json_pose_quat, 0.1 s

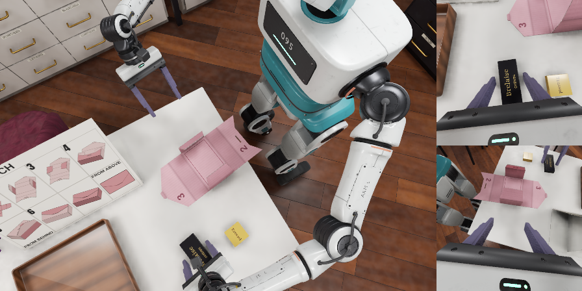R 465 -129 967, -9 54 -84, 99 16 0, 88. L 592 320 861, 8 -45 -89, -98 -19 0, 78. Base. Camera 482 313 1793, -11 -27 -95, -88 48 -3
{"right": {"position": [0.465, -0.129, 0.967], "rotation": [0.216, -0.622, -0.730, -0.183], "gripper": 0.088}, "left": {"position": [0.592, 0.320, 0.861], "rotation": [0.149, 0.751, -0.617, 0.179], "gripper": 0.078}, "base": [0.000, 0.000, 0.000]}

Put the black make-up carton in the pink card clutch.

{"left": {"position": [0.592, 0.320, 0.859], "rotation": [0.146, 0.751, -0.618, 0.180], "gripper": 0.070}}
